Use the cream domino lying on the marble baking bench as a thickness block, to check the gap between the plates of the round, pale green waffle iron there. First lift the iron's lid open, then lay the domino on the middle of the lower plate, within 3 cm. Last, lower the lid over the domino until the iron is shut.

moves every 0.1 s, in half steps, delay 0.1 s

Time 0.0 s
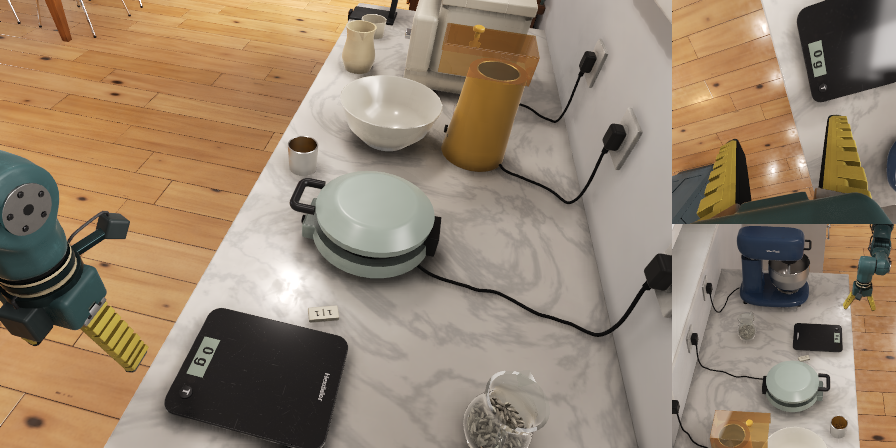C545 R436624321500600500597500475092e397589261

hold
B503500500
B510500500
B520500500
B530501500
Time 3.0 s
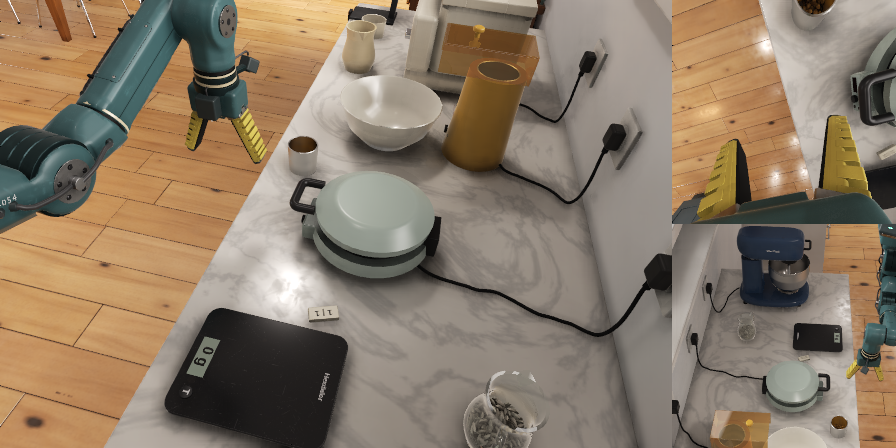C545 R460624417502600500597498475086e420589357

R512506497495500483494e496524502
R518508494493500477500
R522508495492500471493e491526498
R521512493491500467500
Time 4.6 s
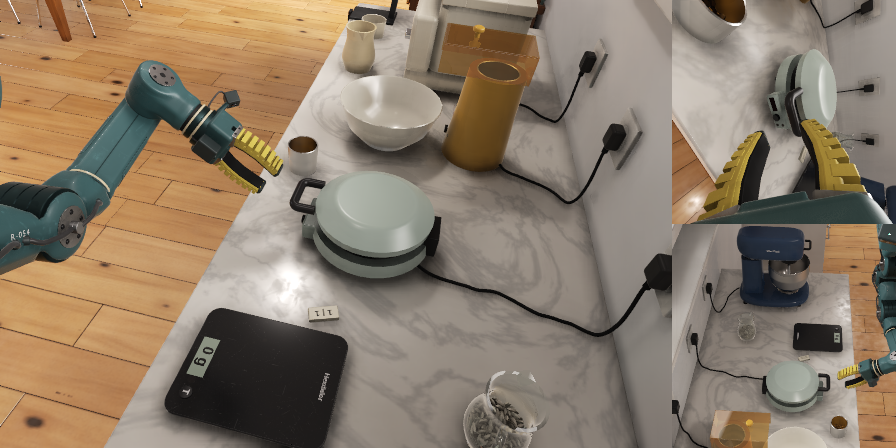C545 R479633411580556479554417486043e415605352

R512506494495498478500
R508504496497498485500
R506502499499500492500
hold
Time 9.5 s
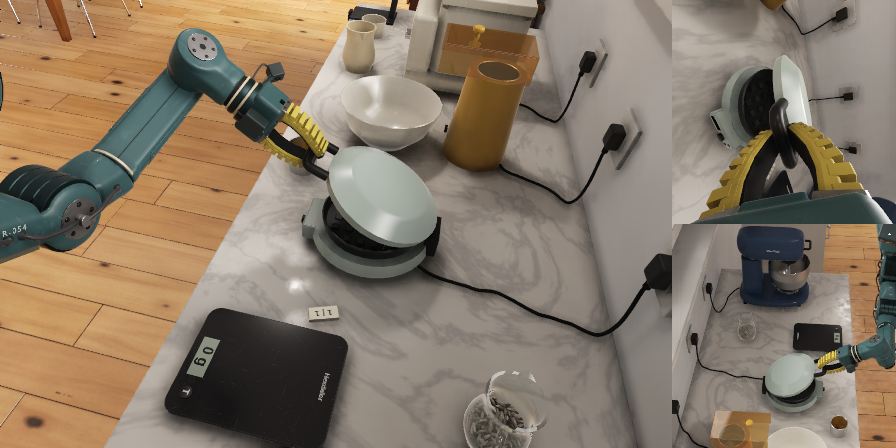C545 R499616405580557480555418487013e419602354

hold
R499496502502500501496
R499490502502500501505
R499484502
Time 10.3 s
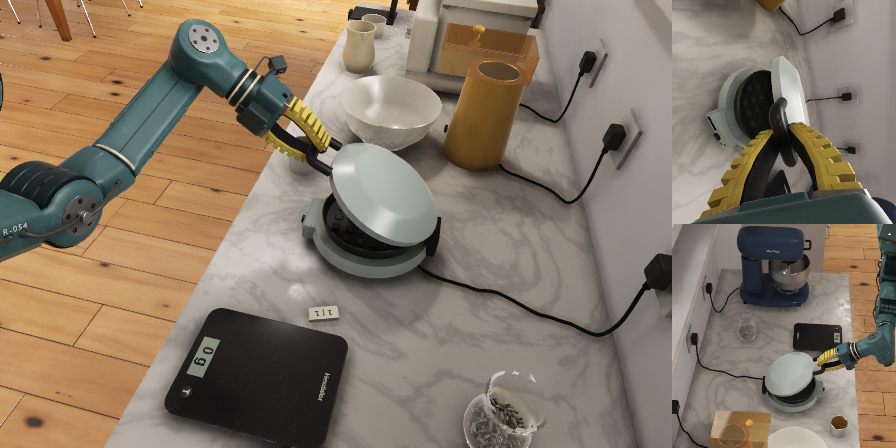C545 R500612405579558481557419486012e420600355

R521458496504500508500
R525456494504500508500
R529454495504500508500
R531454494503500510500
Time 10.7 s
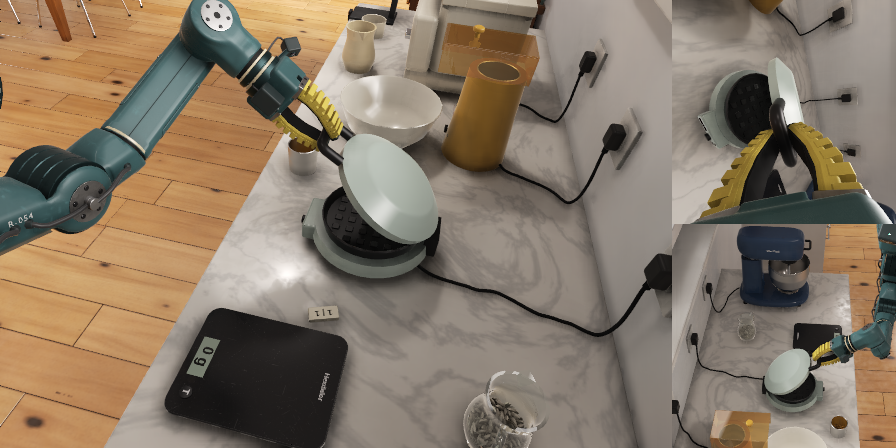C545 R505604404575563482562423485012e423597359

R531452494503500510500
R533456493502500507500
R536458493502500507500
R539460493504500508500
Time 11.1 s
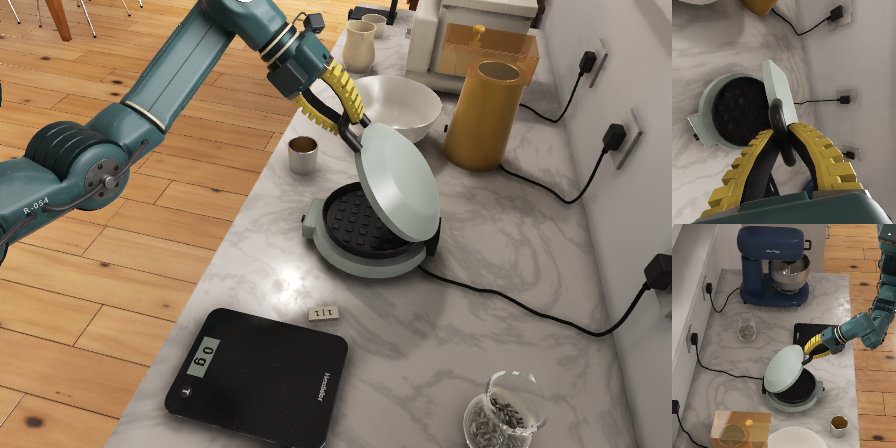C545 R512596402570569483567427484012e429591364

R540462491504500508500
R540464491503500510500
R543466491503500510500
R544468489502500507500
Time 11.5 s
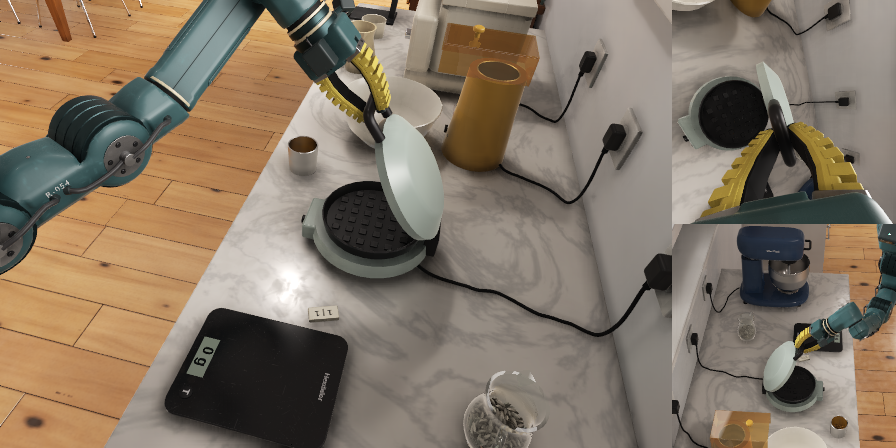C545 R521589400565574484572433483012e436585368

R544472489502500507500
R546474488502500507500
R546476488504500508500
R548478487504500508500
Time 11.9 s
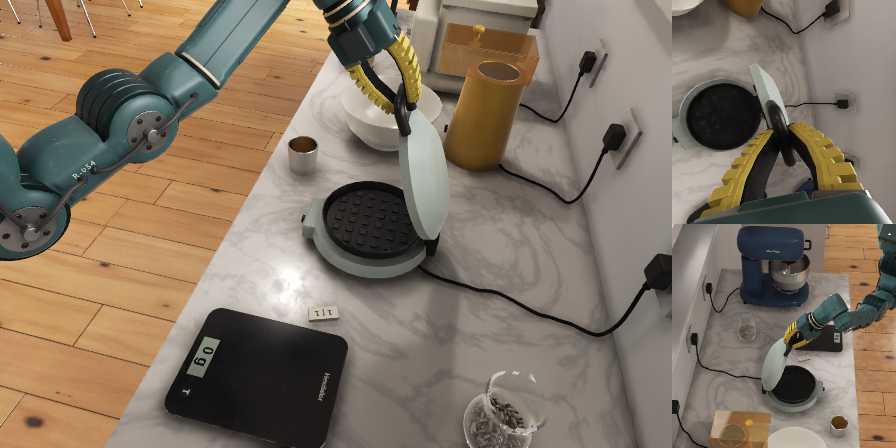C545 R531584397560579485577439481012e444578371

R548480487501500508500
R548482487502500507500
R544486489502500507500
R539488490501500506500
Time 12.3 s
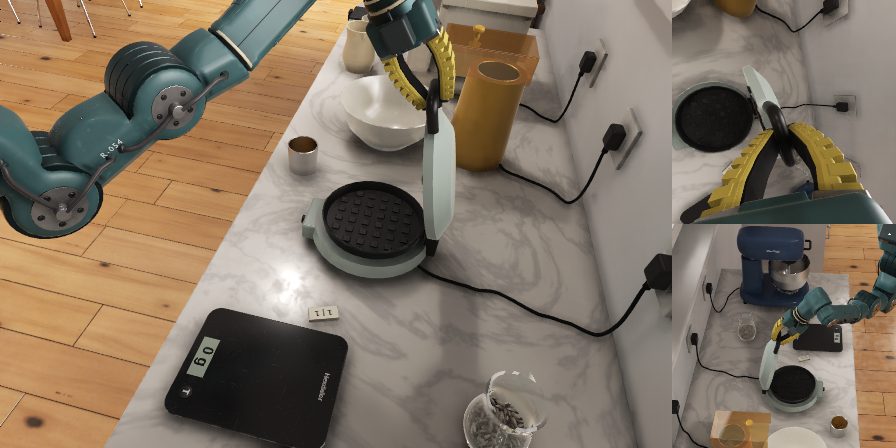C545 R541581395554583487581445480012e454570373

R533490491502500504500
R526492493
R522492495502500501500
R517492495
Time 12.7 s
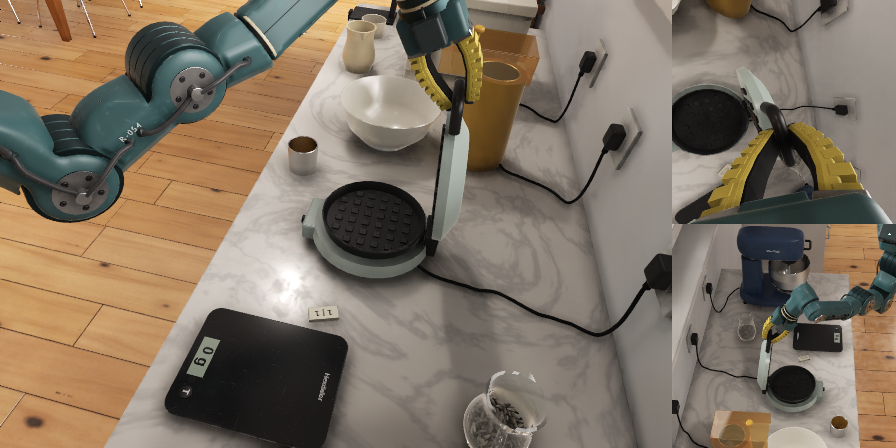C545 R548580393550586488583449479012e460565374

R512492497500500500500
hold
hold
R500494500500500500500
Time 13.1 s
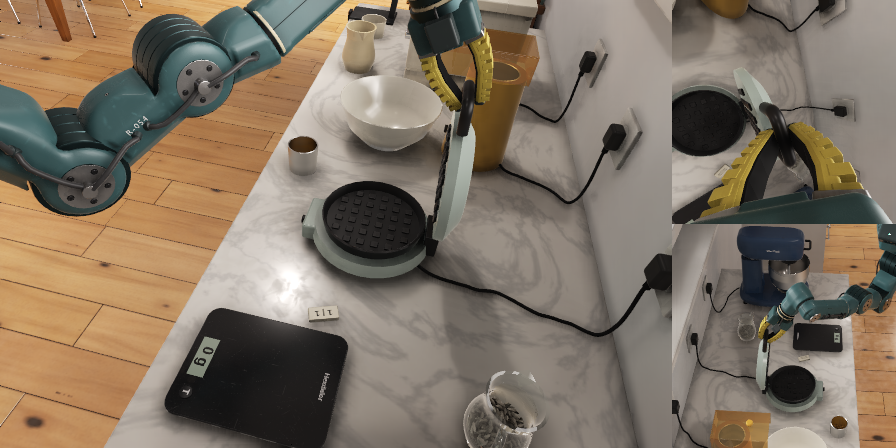C545 R551579393549586488584450479012e462563374

hold
hold
R503496500
R507496498
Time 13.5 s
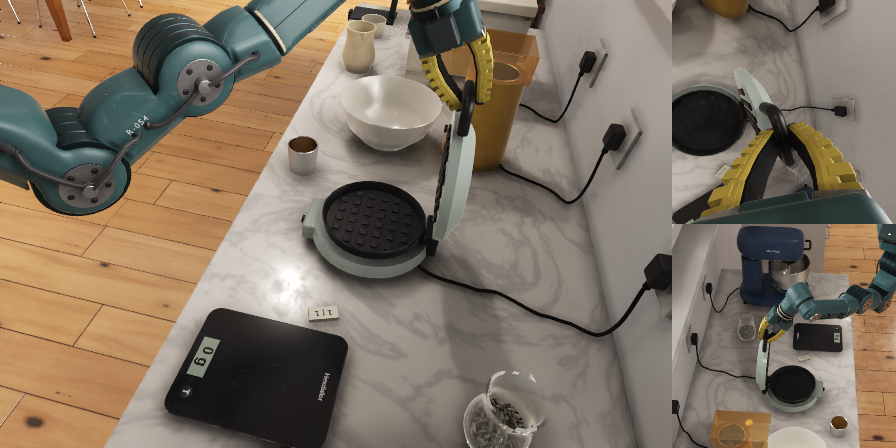C545 R551579393549587488584450479012e462563374

R510496497500500503500
R512496497
R512498497
R510498497500500500500
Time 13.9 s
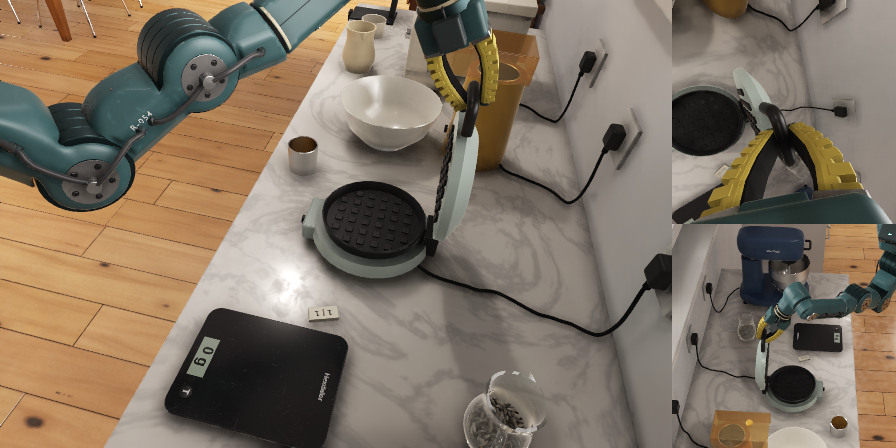C545 R553579392547587488585451479012e464561374

R510498497
R499496502
hold
hold
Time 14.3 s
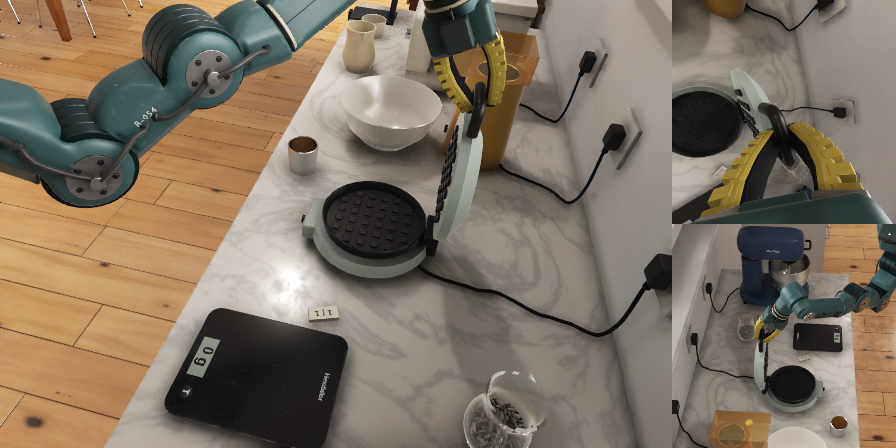C545 R554579392547587488585451479012e464561374

hold
hold
hold
R500498500
R506498499
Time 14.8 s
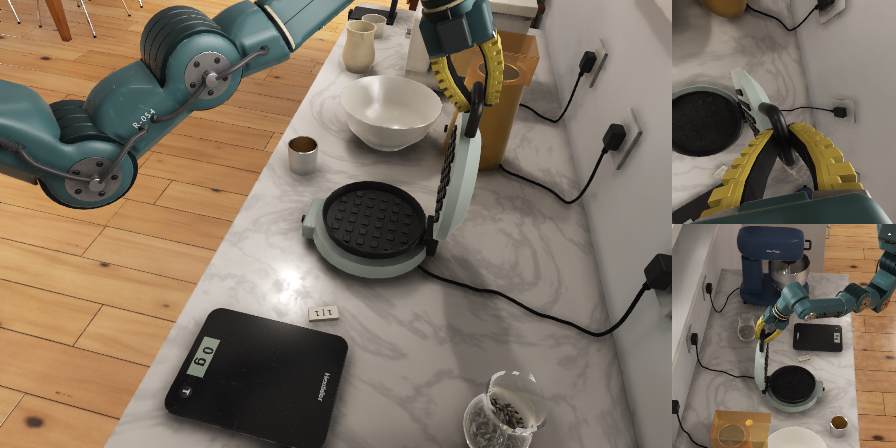C545 R554579392547587488585451479012e464561374

R510498497500500503500
R511498499
R511498499
R511498499500498500500
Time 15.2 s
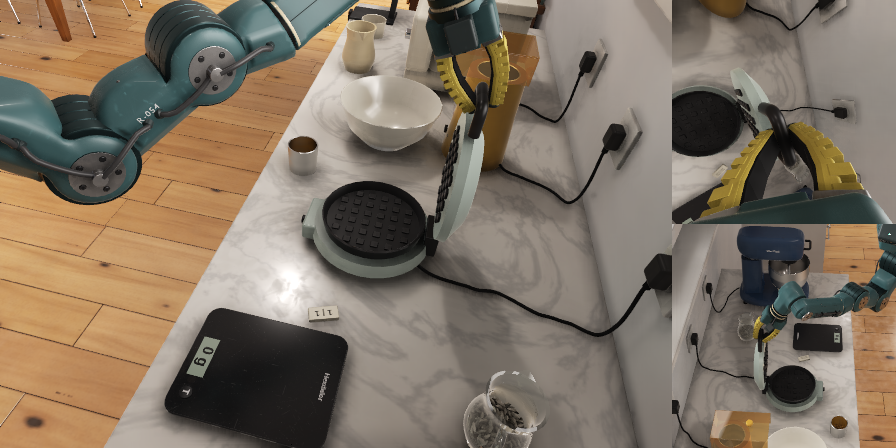C545 R555580391546588488586453479012e466559374

R512498497502498501500
R512498497502500501500
R511498496500500503500
R511498496
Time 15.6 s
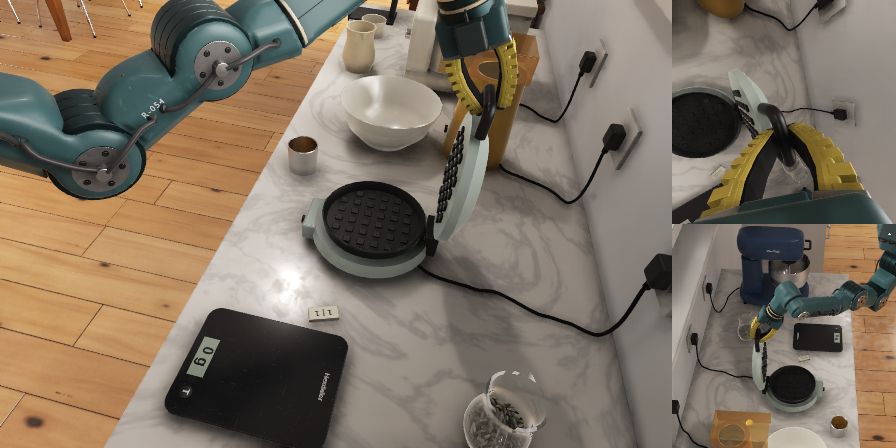C545 R558580391545589489586454479012e468558374

R511498496
R511498496500500500500
R512498497500500503500
R512498497
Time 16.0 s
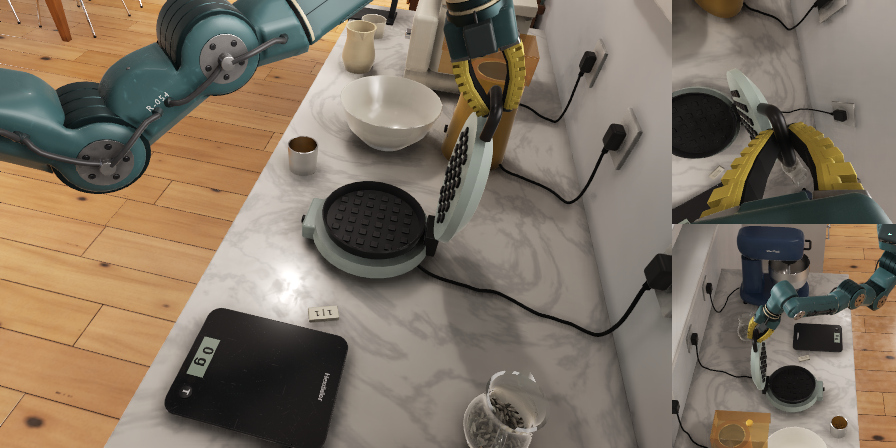C545 R560580390543590489587455479012e469556374

R511498496
R510498497500500500500
R511498496500500503500
R511498496
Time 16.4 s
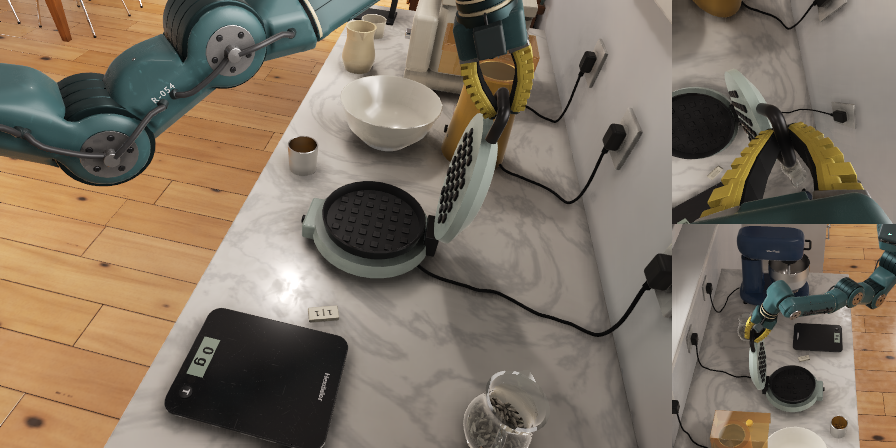C545 R562581390542590490588457478012e472554374

R512498497
R512498497500500500500
R512498497502500501500
R511498499
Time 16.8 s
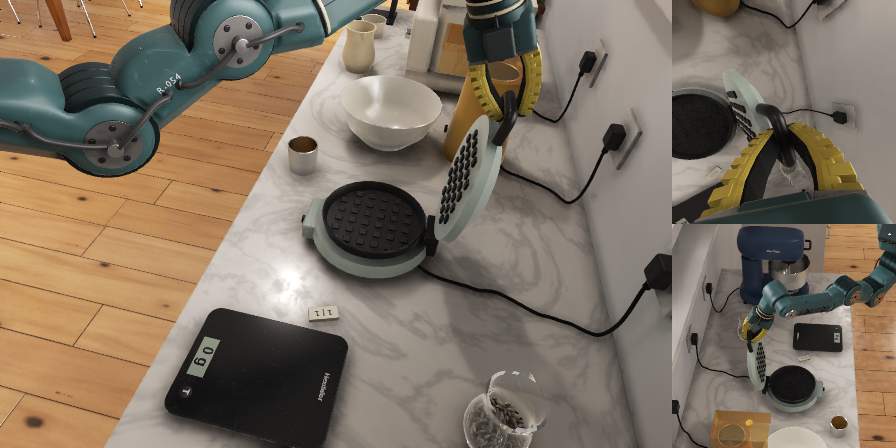C545 R565581389540591490588459478012e474551374

R500496500
R496494502500500500500
hold
hold
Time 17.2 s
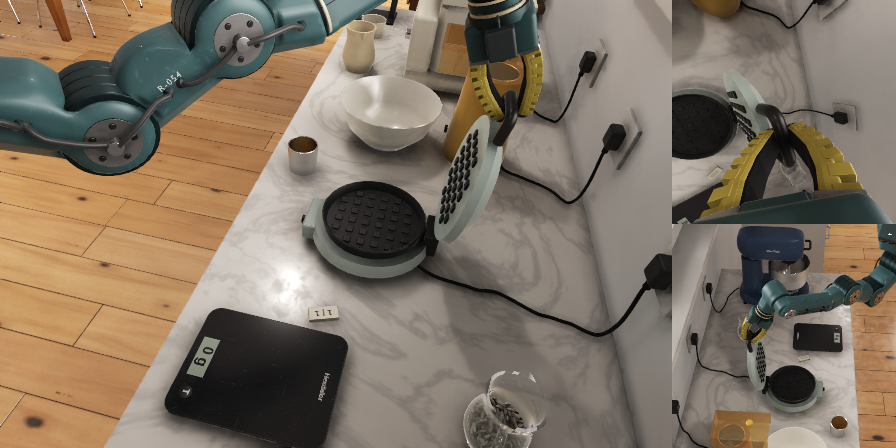C545 R565581389540591490589459478012e474551374

hold
hold
R502500501500500500514
R502500501500500500508
hold
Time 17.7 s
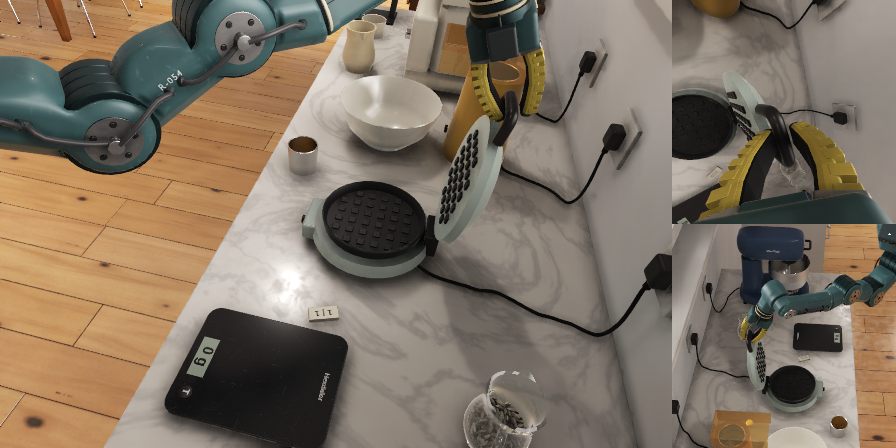C545 R565580389540591490588459478026e474550374

hold
R500502500500498500511
hold
hold
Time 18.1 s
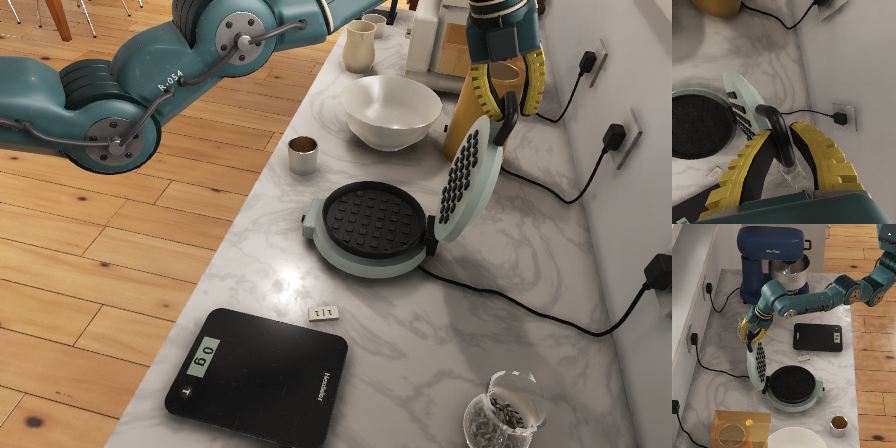C545 R565581389540591491589459479028e474550374

hold
R500502500500502500512
hold
hold
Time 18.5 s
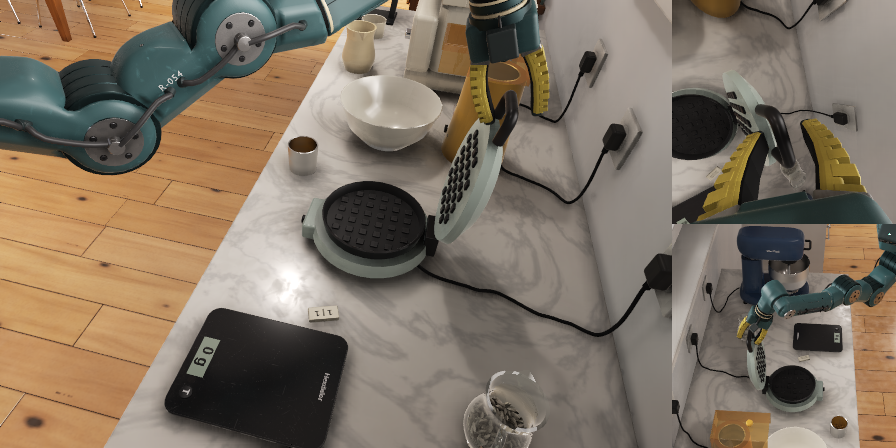C545 R565581389540591490589459478044e474551374

hold
R497494500
R497488500
R494482501
R490476503
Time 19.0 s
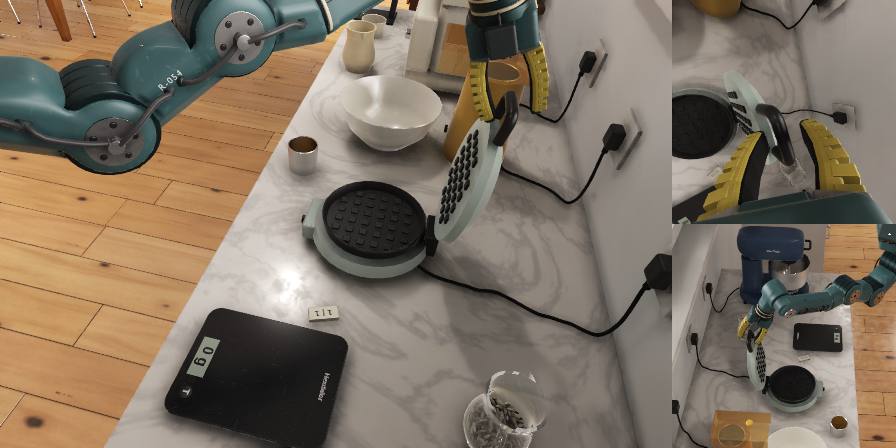C545 R565580389540591490588459478044e474550374

R481470505
R472466506
R457474506
R443484504
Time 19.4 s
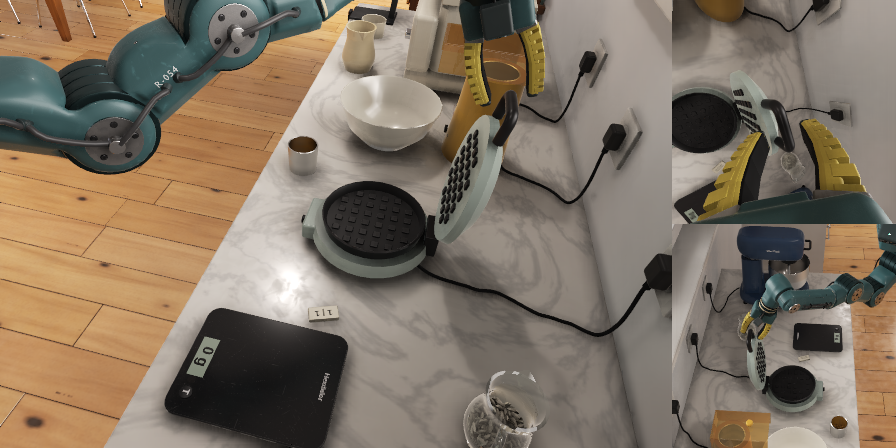C545 R561574390540591490588459478044e472549374

R436502500
R434516496499500502500
R435534492
R442546487500498503500
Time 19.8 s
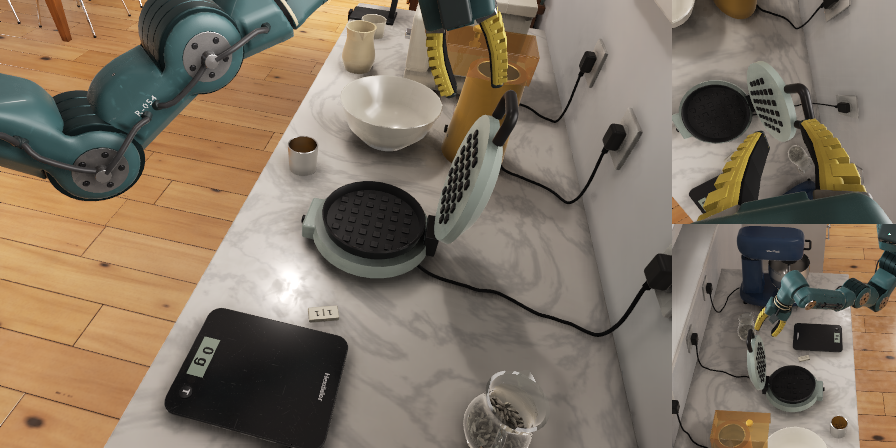C545 R548573390540591491588458478044e464557373

R448554484501498506500
R452558483499496507503
R458560479500494510500
R460562476500492513500
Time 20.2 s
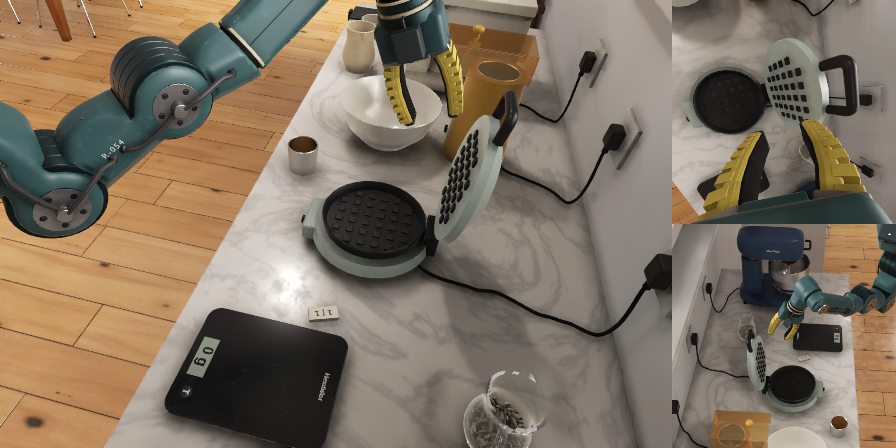C545 R536584387539592492590461480049e455569369

R462562474500490513503
R462564474499488514508
R462562474500488516500
R461560472502488517504
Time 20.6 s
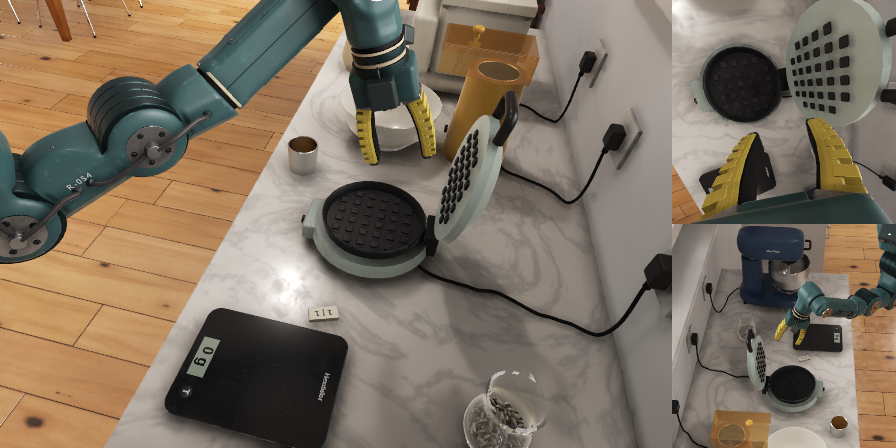C545 R527597382531595494594469487056e448578363

R462558470501488518500
R465556467499486517504
R465556467500486516500
R462560464501488518500
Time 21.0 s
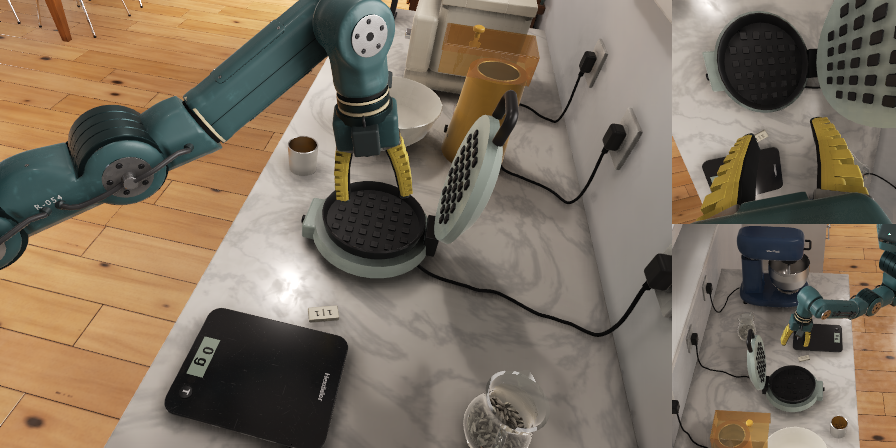C545 R519610375520598497598480496064e443584357

R465560464500488516500
R469560465500488516500
R471562466502490514500
R472560468501490511500
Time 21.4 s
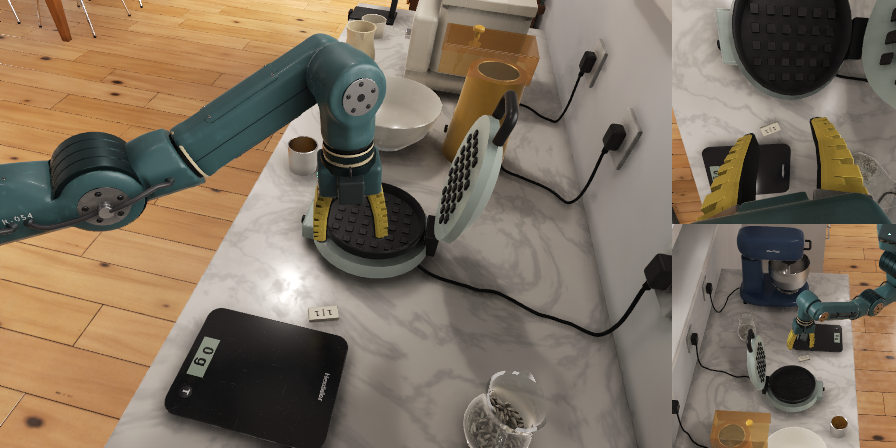C545 R512623368508600499600492505065e438589352

R472560470500492510500
R478556473499494507500
R484552475
R485546478
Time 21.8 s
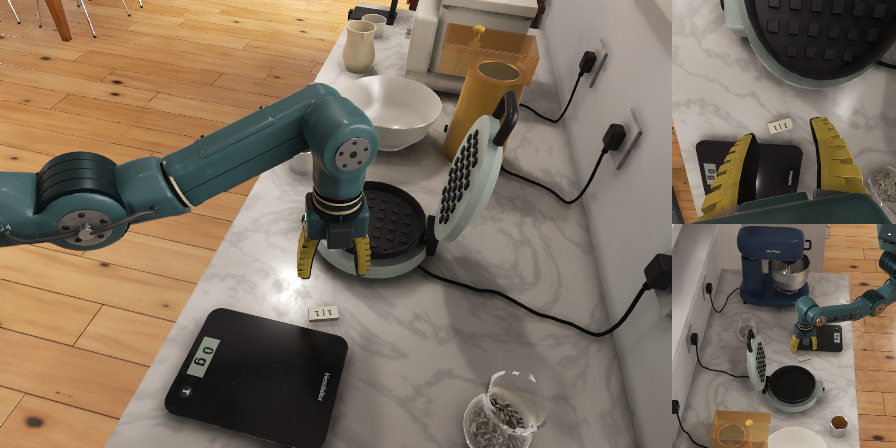C545 R506636361501600500599499512065e434593348

R490534484
R492526488500500500500
R495518491
R498512493
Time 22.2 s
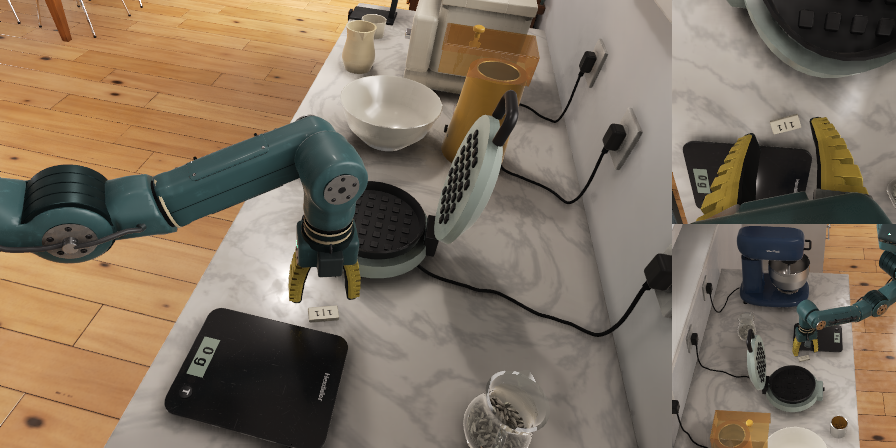C545 R504644357500600500599500512065e430596346

hold
hold
hold
R502502501500500500494
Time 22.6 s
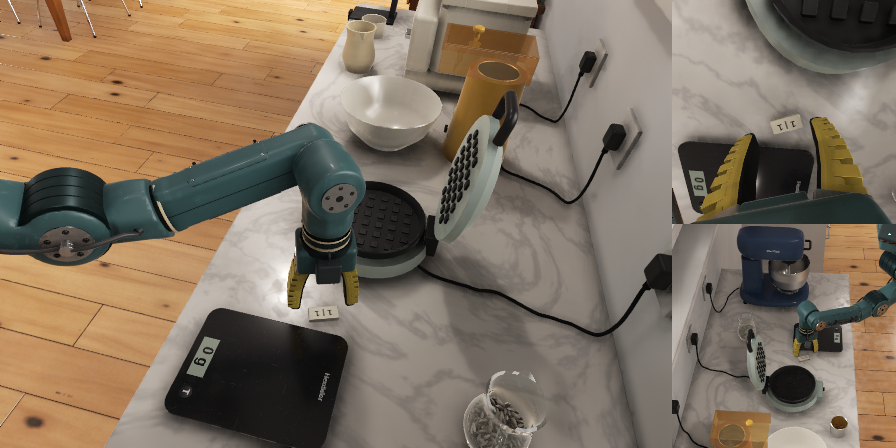C545 R503646356500600500599500512065e430597346

R502508501
R502510501
R502510501500498500500
R502510501
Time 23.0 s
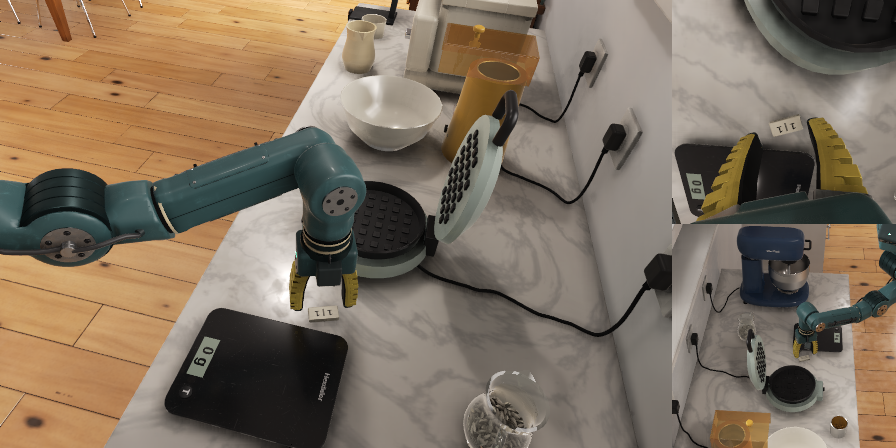C545 R504647357500600500599500512060e430597346

R502512501
R502512501
R501512498
R501510498
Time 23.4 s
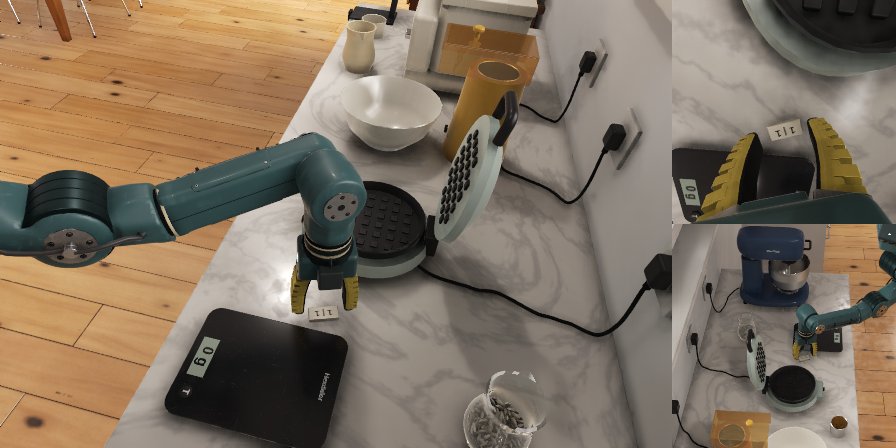C545 R504650357500600500599500513060e430598346

R500510500
R502510501
R500512500
R501510498
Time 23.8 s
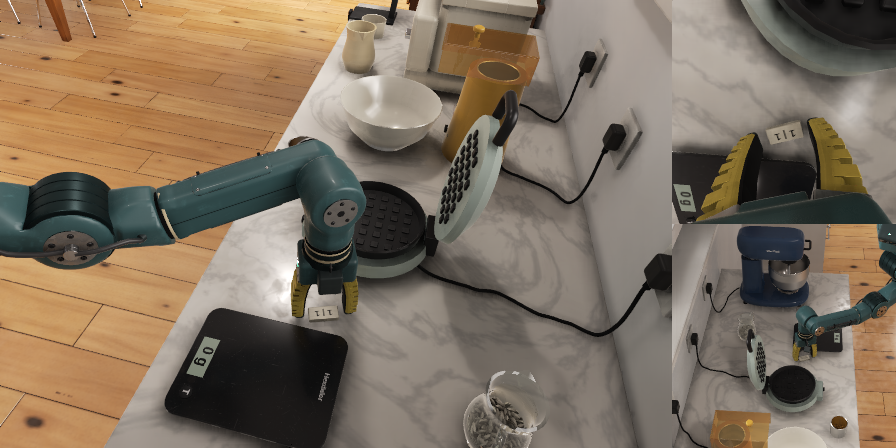C545 R504652357500600500599500513060e430598346

R498510499
R500508500
R502506501
R502504501
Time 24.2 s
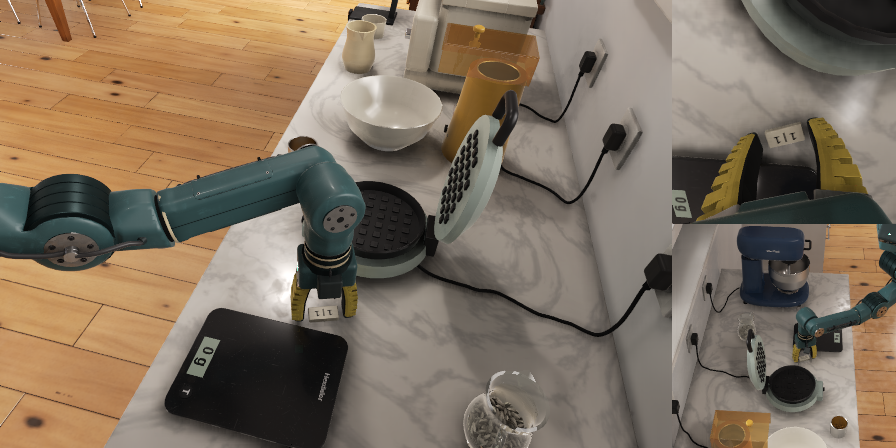C545 R504654357500600500599500513060e430599346

R500506500
R498506499
R498504499
R500504500
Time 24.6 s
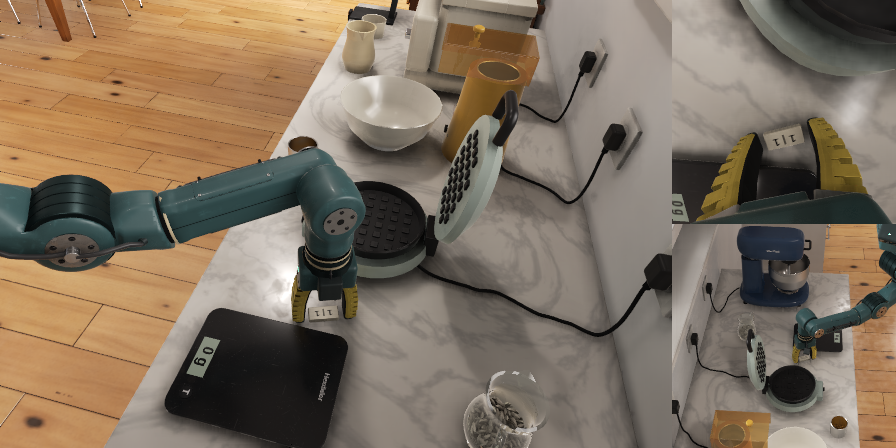C545 R504655357500600500599500513060e430599346

R500504500
R500500500
hold
hold
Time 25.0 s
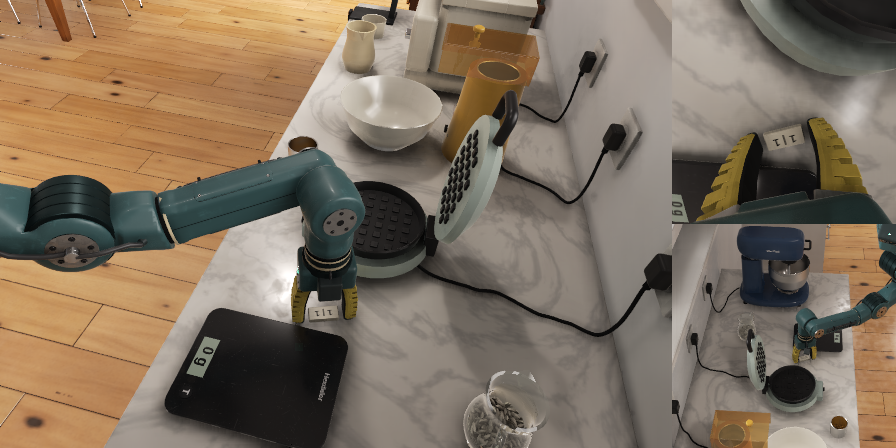C545 R504655357500600500599500513060e430599346

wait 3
R500498500
hold
R500498500
hold
hold
R500500500500500500487
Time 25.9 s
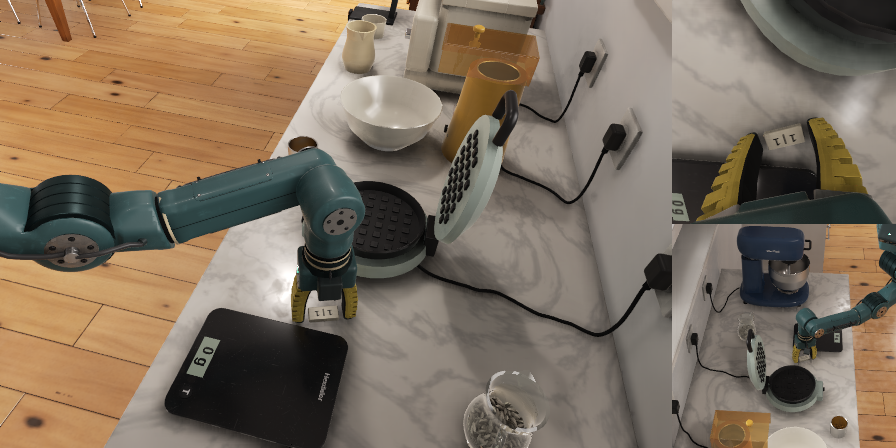C545 R504655356500600500599500513060e430599346

hold
hold
hold
R500500500500500500490
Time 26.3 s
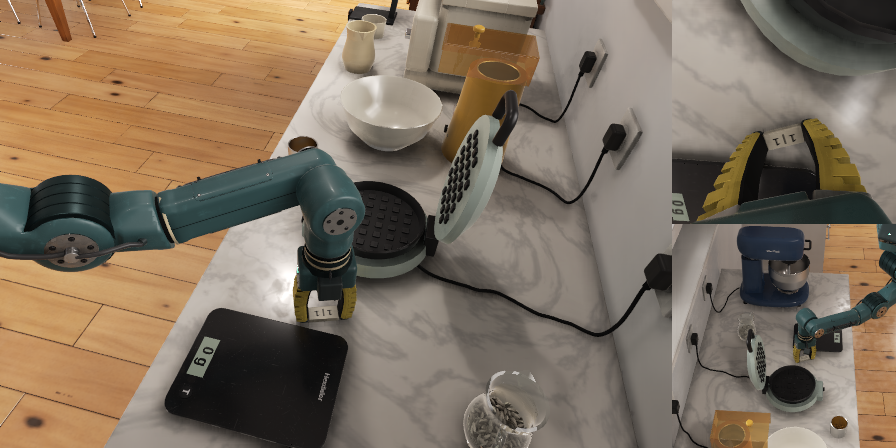C545 R504655356500600500599500513048e430599346

R500500500500500500490
R500500500500500500490
hold
hold
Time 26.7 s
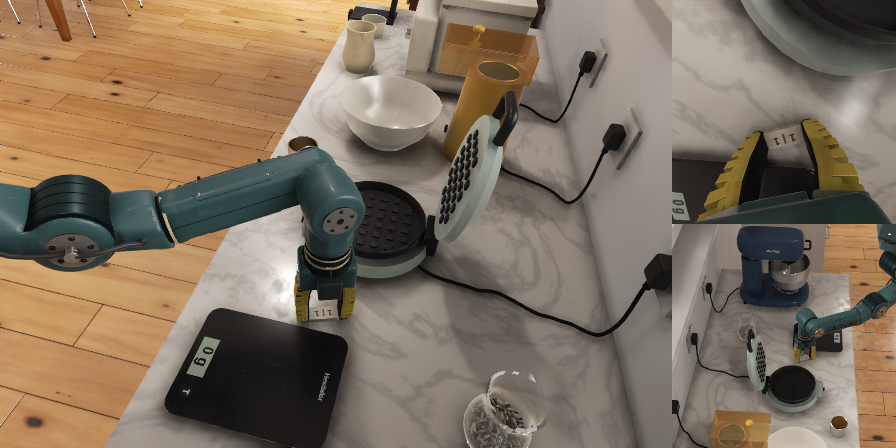C545 R504655356500600500599500513046e430599346

hold
hold
R500502500500500500493
R500502500500500500504
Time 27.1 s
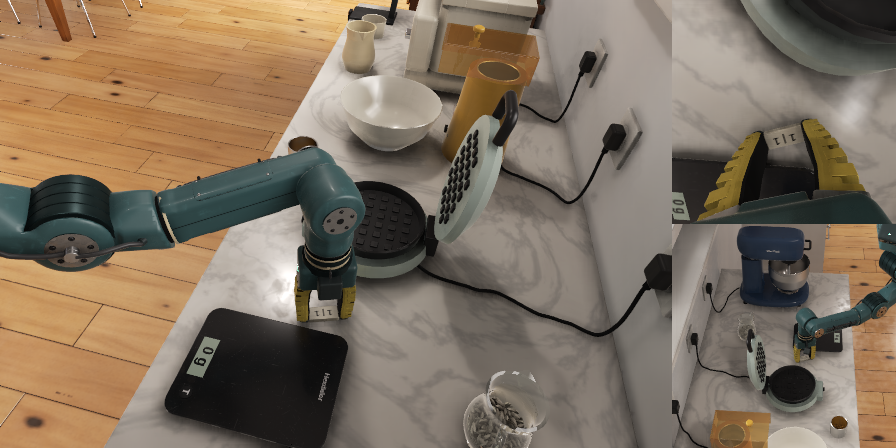C545 R504655356500600500599500513045e430599346

hold
hold
R500498500
R500494500
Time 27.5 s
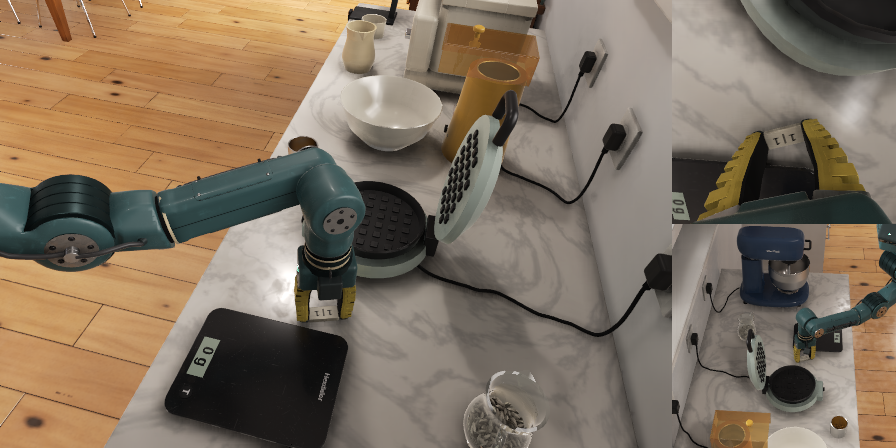C545 R504655356500600500599500513045e430599346

R500486500
R500478500
R502472501
R503466502
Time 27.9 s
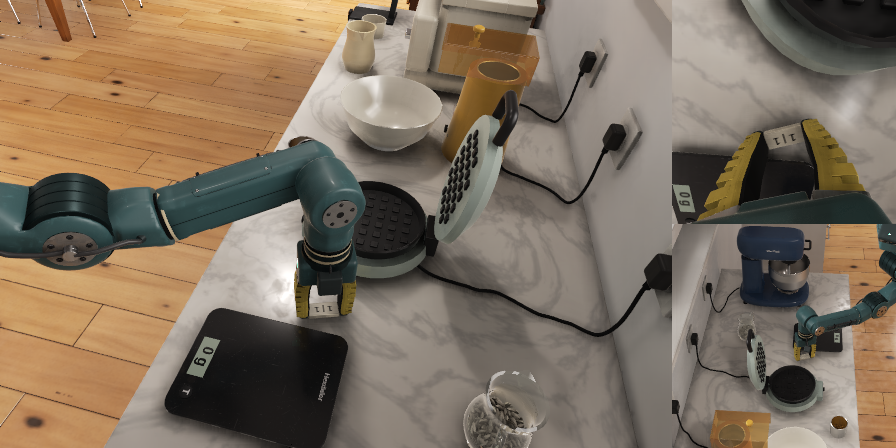C545 R504651356500600500599500513045e430599346

R504460508
R506456515499502502500
R513454526499504502500
R518454535500508500500
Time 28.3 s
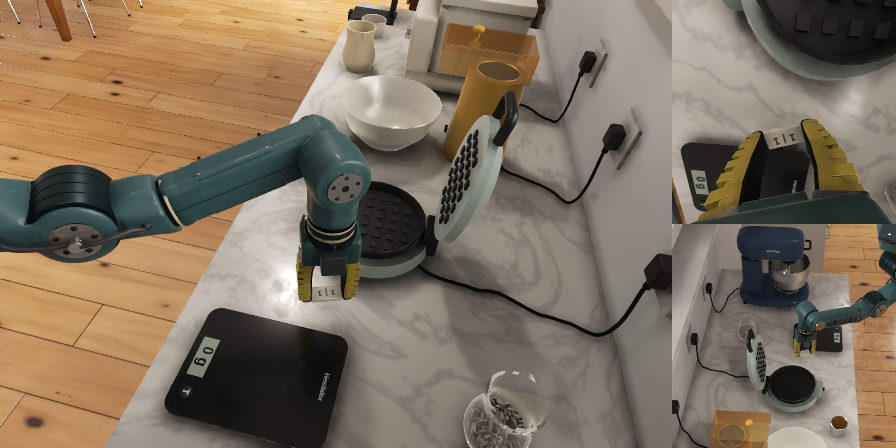C545 R505643359500600499599500512045e432596347

R520458542500512500500
R521464545502516501500
R524470550502518501500
R526478551501520498500
